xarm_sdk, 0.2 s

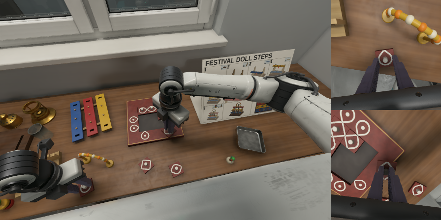R 396 -81 83, -1 0 -100, -85 -53 1, 11. L 256 264 38, -1 0 -100, 31 -95 0, 32. Base. Head -11 54. Camera 141 -14 583, 57 -11 -81, -20 -98 0
right.set_servo_cartesian([396.2, -81.4, 83.4, 179.7, 0.1, -57.9])
right.set_gripper_position(74)
left.set_servo_cartesian([255.9, 264.3, 38.1, -179.9, 0.3, 18.2])
left.set_gripper_position(214)
base.move(0.0, 0.0, 0.0)
head.move(-11.4, 54.4)

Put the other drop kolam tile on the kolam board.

right.set_servo_cartesian([426.4, -54.8, 83.5, 180.0, -0.2, -66.4])
right.set_gripper_position(51)
left.set_servo_cartesian([255.7, 265.5, 26.3, -179.8, 0.3, 18.2])
